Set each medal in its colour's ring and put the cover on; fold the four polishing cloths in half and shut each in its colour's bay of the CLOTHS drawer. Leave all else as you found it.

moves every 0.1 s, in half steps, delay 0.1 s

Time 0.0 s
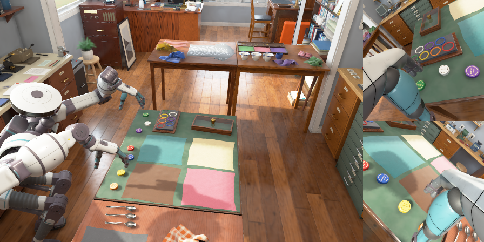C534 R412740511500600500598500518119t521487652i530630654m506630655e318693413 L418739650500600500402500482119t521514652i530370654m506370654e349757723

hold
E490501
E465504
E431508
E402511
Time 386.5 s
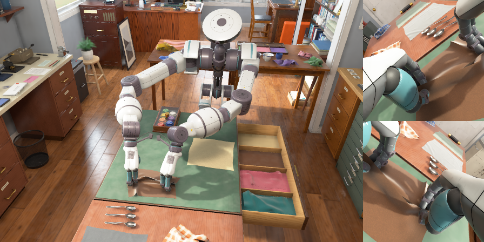C534 R440761509499600500497500400006t524552646i529572651m506583652e421702648 L482761500500600499524501597011t523451648i530424651m506415652e581700596

R502504499t499486504i500510503m500504502 Lt499512503i500492502m500497501
Rt499482504i501515503m500508502 Lt499517503i500488502m500493501
Rt499482503i501516503m500509502 Lt499517502i500487501m500492501
Rt499483502i501515502m500508501 Lt499517502i500489501
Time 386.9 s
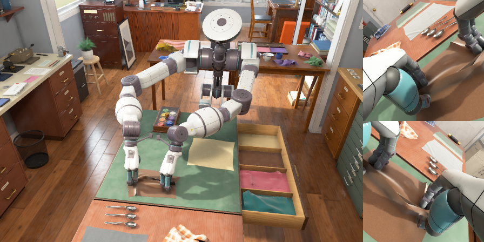C534 R441761509499600500497500400024t522538652i529580653m506585654e421702648 L482761501500600499524501597027t522462651i530417654m506413654e581700596

Rt499486501i500512501 L499508498t500515501i500492500
Rt500489500i500511500m500501500 Lt500514501
Rt500491500i500509500 Lt500513501i500499500
Ri500507500m500499500 Li500502500
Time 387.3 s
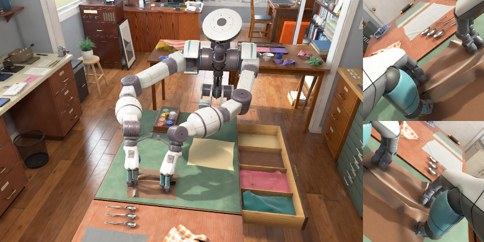C534 R441761509500600500497500400049t521523653i530592654m506593655e421702647 L482761500500600499524501597047t522474652i530405654m506408654e581700596

Lt500504501i500500501
Rt500505500i500499500m500498499 Lt500494500i500502500m500502500
Rt501516498i500491499m500496499 Lt500487498i500506499m500504499
Rt502525496i500485498m500493498 Lt501483497i500509498m500505499
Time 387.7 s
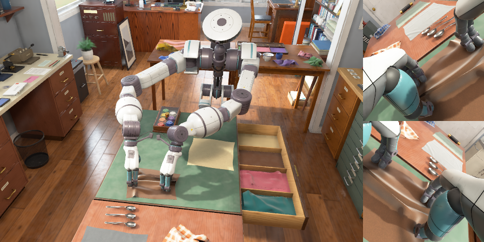C534 R441761509499600500497500400053t521520653i530596654m506592654e421702647 L482761500500600499524501597049t522477653i530406655m506408654e581700596

Rt502527494i500483497m500493498 Lt500502500i500500501m500498500
Rt501518496i500487498m500493499 Lt500505502i500498501m500499501
Rt500505499i500492499m500495500 Lt500505502i500498501m500500501
Rt499495503i500498501m500497501 Lt500496500i500502500m500503500
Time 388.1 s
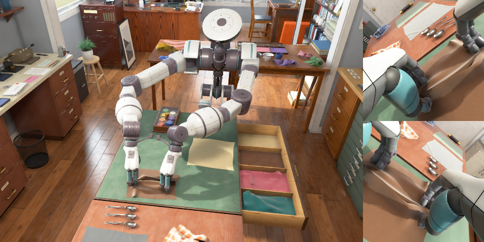C534 R441761509500600500497500400015t523547648i530581652m506584652e421702647 L482761500500600499524501597038t522469652i530412654m506409654e581700596

Rt499492503i500501501 Lt500493499i500506499m500504499
Rt499493503i500501501m500499501 Lt500495499i500504499
Rt500495502i500501501 Lt500497500i500501500m500502500
Rt500496501i500502501 Lt500499500
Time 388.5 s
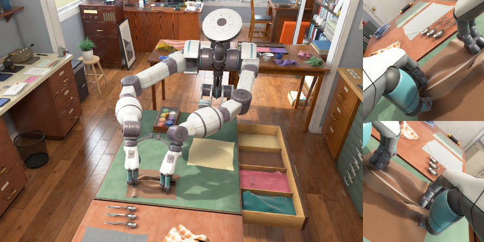C534 R441761509499600499497499400018t522542651i530580653m506581653e421702648 L482761501500600499524500597032t522467652i530415654m506413654e581700596

Rt500496501m500499500 Lt500500501i500498501
Rt500496501 Li500499500
Rt500498501i500501501m500499500 Lt500498500i500501500m500501500
Rt500506499i500496500m500496500 L499510498t500492498i500506499m500504500
Rt501515495i500490497m500494498 Lt501486496i500509498m500505499
Rt502519494i500487496m500492498 Lt501486497m500505499
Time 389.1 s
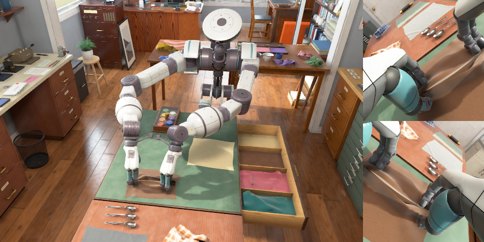C534 R441761509500600500497500400018t522541652i530580654m506580654e421702647 L482761501500600500524500597031t522467653i530416654m506415654e581700596

Rt501510497i500491498m500495499 Lt501488497i500507499m500504499
Rt500500501i500498500m500499500 Lt501486496i500510498m500506499
Rt499496502i500500501m500500501 Lt501489497
Rt499495502i500501501 L498506501t500496500i500506499
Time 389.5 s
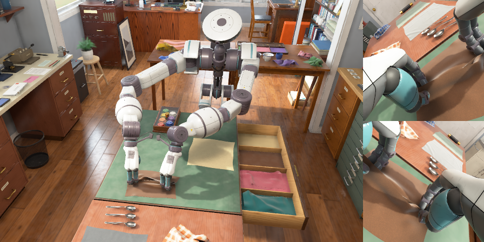C534 R441761509500600500497500400001t523552649i530573652m506574653e421702647 L482761500500600499524501597007t523450649i530424653m506421653e581700596

Rt499495502i500502501 Lt499503502i500500501m500502501
Rt500495502m500501501
R500506500t500494502i500503502m500502501 Lt499504502i500499501
Rt500491502i500505502m500504501 Lt500505502
